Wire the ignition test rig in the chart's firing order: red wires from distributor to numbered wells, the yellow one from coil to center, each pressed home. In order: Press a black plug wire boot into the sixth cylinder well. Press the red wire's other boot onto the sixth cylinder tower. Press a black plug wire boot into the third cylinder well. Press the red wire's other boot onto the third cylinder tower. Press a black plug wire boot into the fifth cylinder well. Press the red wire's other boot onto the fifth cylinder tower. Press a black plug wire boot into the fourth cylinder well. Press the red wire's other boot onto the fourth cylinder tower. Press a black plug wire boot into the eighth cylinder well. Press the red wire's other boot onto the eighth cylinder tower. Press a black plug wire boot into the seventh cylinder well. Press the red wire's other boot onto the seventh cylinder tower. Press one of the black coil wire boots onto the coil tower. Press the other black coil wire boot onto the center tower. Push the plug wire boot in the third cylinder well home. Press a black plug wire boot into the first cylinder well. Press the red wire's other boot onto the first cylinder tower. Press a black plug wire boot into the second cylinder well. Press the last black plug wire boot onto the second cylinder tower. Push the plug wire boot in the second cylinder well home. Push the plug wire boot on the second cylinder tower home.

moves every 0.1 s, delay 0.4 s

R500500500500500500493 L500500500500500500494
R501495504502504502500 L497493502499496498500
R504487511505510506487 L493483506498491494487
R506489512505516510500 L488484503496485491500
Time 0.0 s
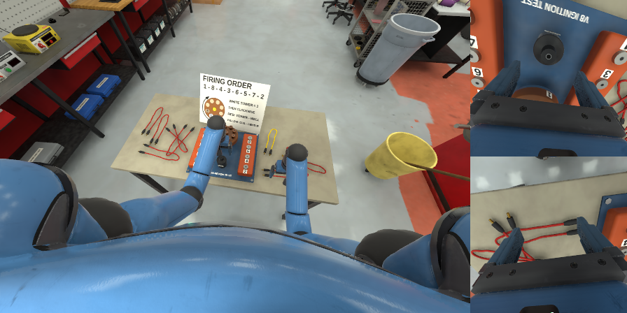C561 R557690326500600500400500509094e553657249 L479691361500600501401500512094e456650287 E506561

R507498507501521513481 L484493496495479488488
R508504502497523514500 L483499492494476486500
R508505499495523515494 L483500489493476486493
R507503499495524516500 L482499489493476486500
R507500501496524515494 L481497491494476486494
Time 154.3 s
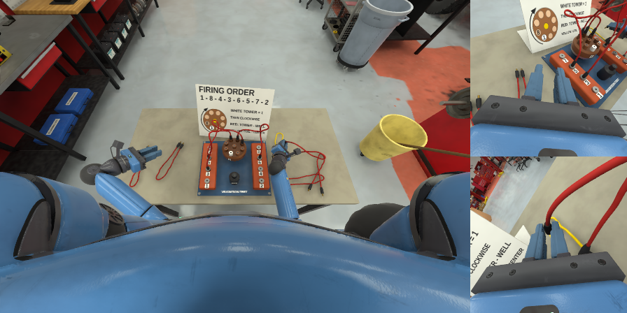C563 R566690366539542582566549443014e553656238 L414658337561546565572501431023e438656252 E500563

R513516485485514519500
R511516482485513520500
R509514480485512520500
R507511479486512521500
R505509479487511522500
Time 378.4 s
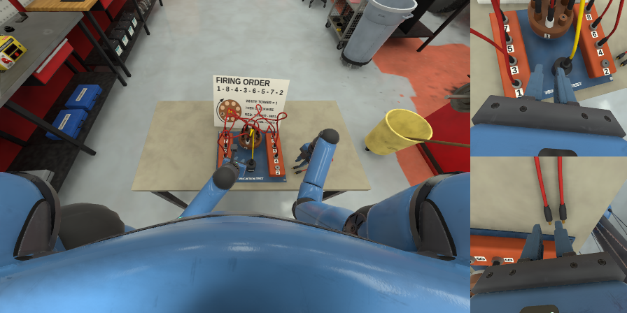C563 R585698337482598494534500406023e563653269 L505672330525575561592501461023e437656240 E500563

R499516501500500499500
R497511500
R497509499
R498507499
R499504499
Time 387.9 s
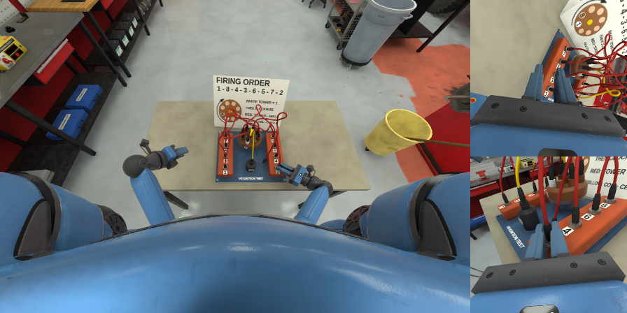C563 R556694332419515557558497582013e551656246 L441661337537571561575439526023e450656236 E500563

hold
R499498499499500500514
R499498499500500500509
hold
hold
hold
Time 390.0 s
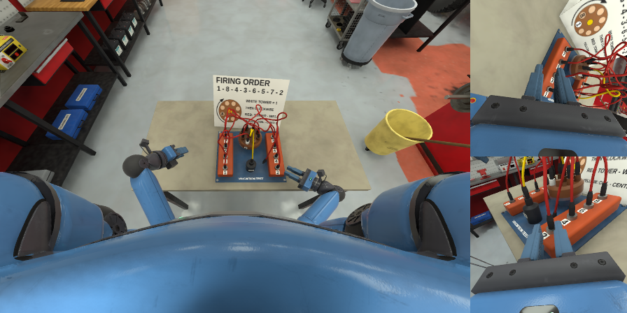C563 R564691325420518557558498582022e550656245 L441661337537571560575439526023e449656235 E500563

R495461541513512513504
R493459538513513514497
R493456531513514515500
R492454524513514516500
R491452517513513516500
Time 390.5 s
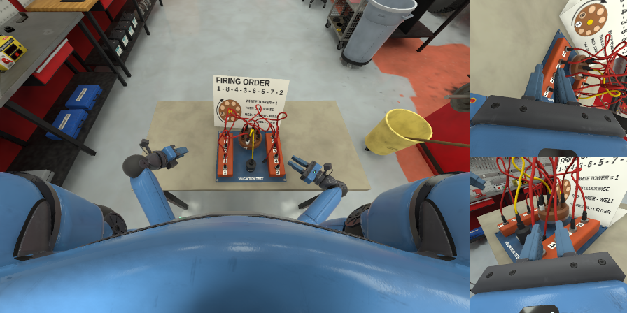C563 R567676336426502567567496574026e551656246 L441661337537571560575439526023e449656236 E500563

R489451511512513516500
R488452505509513517500
R485456500505512516500
R478465496500511514500
R471475495494509511500
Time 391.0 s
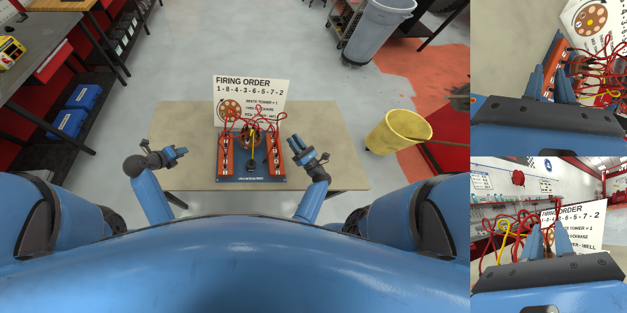C563 R562652352448466578583501556023e548656241 L441661337537571560575439526023e449656235 E500563

R465488494488506506500
R463500493485505502500
R465511492482504499500
R470520492479503496500
R479527492480504495500
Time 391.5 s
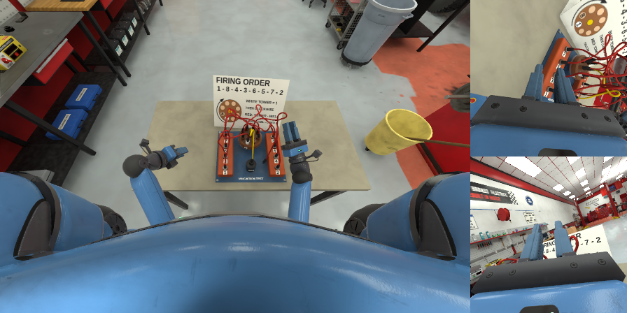C563 R551631352477453585590522537023e547654225 L441661337537571560575439526023e450656235 E500563

R486530492481504495500
R492535491480505496500
R496543490478506496500
R501550489476506497500
R505552489476507498500
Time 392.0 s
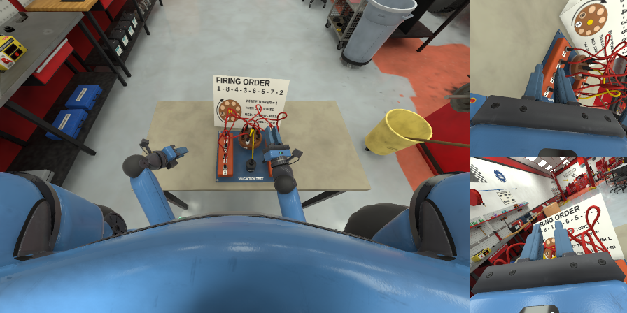C563 R534638348484485598593530520023e558650213 L441661337537571560575439526023e449656236 E500563

R506553486476507498500
R507553483476506498500
R507554482476506499500
R507554482476506499500
R506548486479505499500
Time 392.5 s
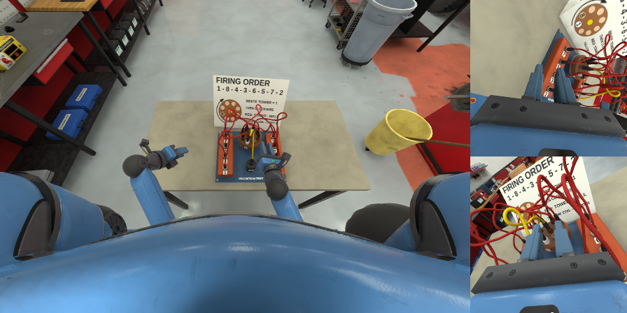C563 R533661342496527596596528497023e565649213 L441661337537571560575439526023e449656236 E500563

R504540495485503500500
R503527500491502500500
R501511501
R500502500
hold
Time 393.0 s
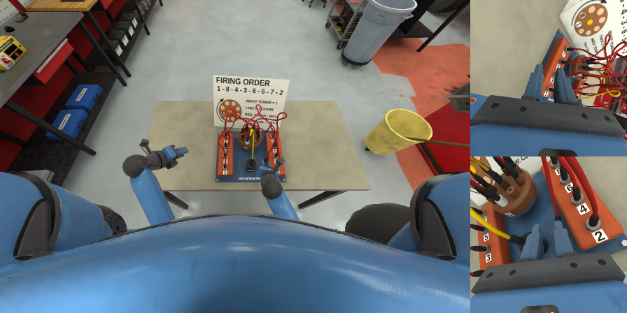C563 R536690333506565576595519476023e565651217 L441661337537571560575439526023e449656236 E500563

hold
R504492506501501501495
R508487512502502502500
R509491516
R507497519500500500505
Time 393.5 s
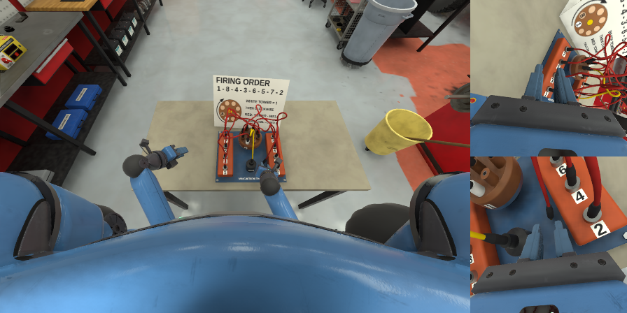C563 R537697333508571570595517472023e563652219 L441661337537571560575439526023e449656235 E500563

R505501518
R503503515
R500504512
R499505508
R497506505
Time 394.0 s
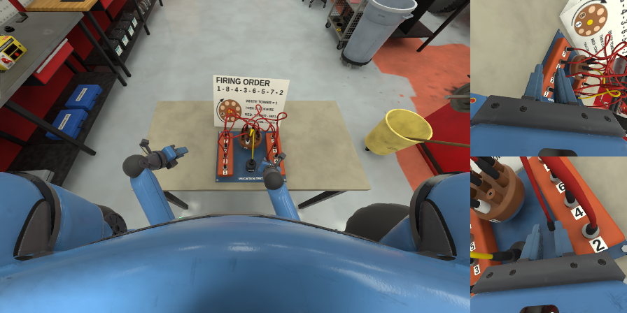C563 R540694340507570571594519471023e559653223 L441661337537571560575439526023e450656236 E500563

R496507502
R496509500
R497510499
R497510499
R497509499
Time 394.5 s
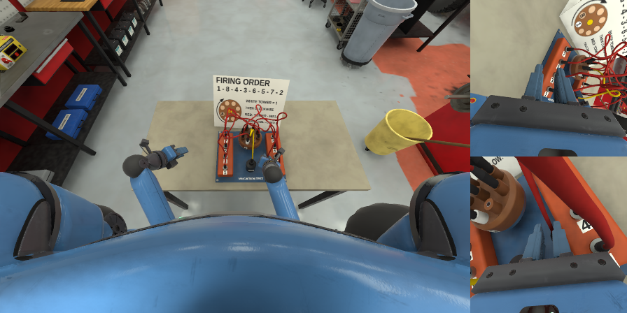C563 R541696346508570571594519471018e557654228 L441661337537571560575439526023e449656235 E500563

R498507499
R499505499
hold
hold
R500500500500500500482
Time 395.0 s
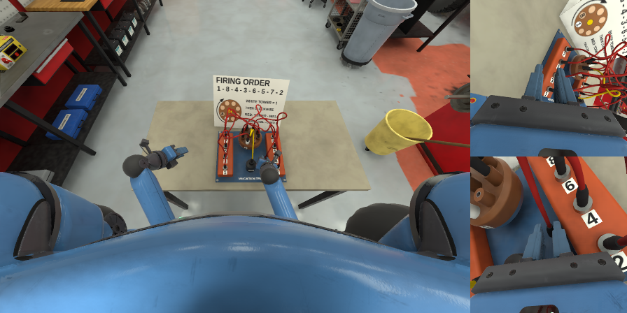C563 R539702346508570571594519471018e557655229 L441661337537571560575439526023e449656236 E500563

hold
hold
hold
hold
hold
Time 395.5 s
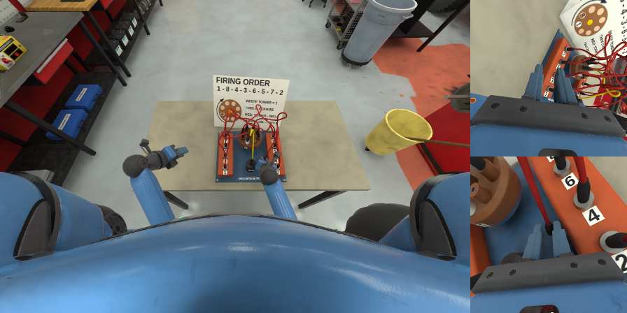C563 R538703346508570571594519471018e557655229 L441661337537571560575439526023e449656236 E500563

hold
R500499497
R499500494
R498500494
R498500496500500500514
R499500498500500500506
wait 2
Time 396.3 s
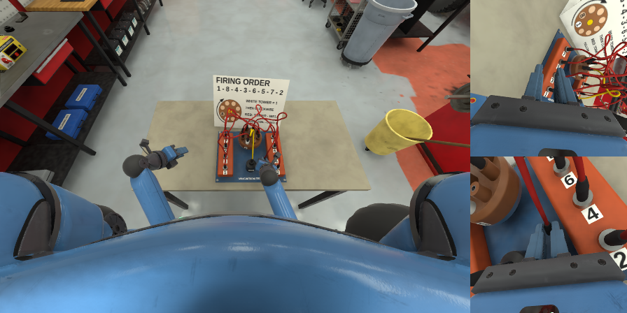C563 R538703344508570571594519471014e558654228 L441661337537571560575439526023e449656235 E500563

hold
hold
hold
R501500503
R502501506
